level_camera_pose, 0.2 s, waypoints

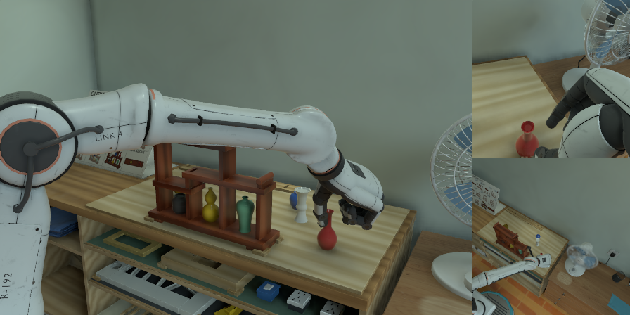R 217 376 834, -10 90 43, 98 1 22, 19, tips 21 38 176, 21 95 178, 9 62 105, -14 57 93, -30 55 84. Base. Camera 475, 0 28 96, 100 0 0
R554594459490590543598501522019t500500500i500500500m500500500r500500500l500500500 B500500500

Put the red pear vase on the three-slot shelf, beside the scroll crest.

R554595461490590543598500522019r500500499
